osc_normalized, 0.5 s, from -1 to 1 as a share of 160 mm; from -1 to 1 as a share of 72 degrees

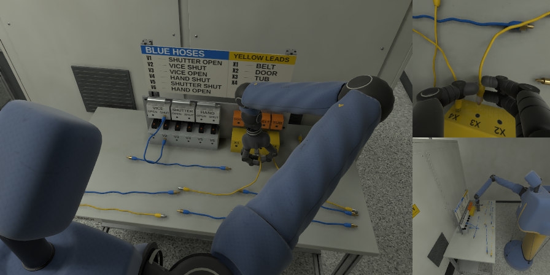R 792 -376 60, 2 -23 -97, -3 97 -23, 4, tips 0 -16 158, 15 9 160, -15 14 160. Base. Camera -105 -270 1073, 70 10 -71, 14 -99 0

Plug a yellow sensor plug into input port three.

[0.046, -0.023, -0.108, -0.001, 0.000, 0.005, 1.00, 0.000, 0.000, 0.000, 0.000, 0.000, 0.000, 0.000, 0.000, 0.000, 0.000, 0.000, 0.000]
